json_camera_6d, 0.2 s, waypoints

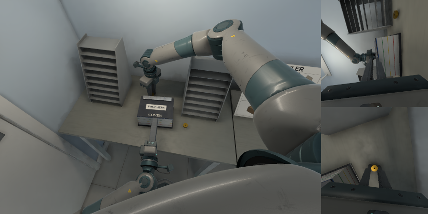R -52 -80 900, 0 56 83, 58 -67 46, 24. L -26 69 685, 9 -82 56, 0 56 83, 11. Base. Camera 717, 0 -56 -83
{"right": {"position": [-0.052, -0.080, 0.900], "rotation": [-0.814, -0.481, 0.325, 0.581, -0.674, 0.457], "gripper": 0.024}, "left": {"position": [-0.026, 0.069, 0.685], "rotation": [0.996, 0.076, -0.054, 0.002, 0.560, 0.828], "gripper": 0.011}, "base": [0.000, 0.000, 0.000]}

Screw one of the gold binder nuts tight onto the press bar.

{"right": {"position": [-0.052, -0.080, 0.900], "rotation": [-0.814, -0.481, 0.324, 0.580, -0.675, 0.456], "gripper": 0.000}, "left": {"position": [-0.026, 0.069, 0.685], "rotation": [0.996, 0.076, -0.054, 0.002, 0.560, 0.828], "gripper": 0.011}, "base": [0.000, 0.000, 0.000]}
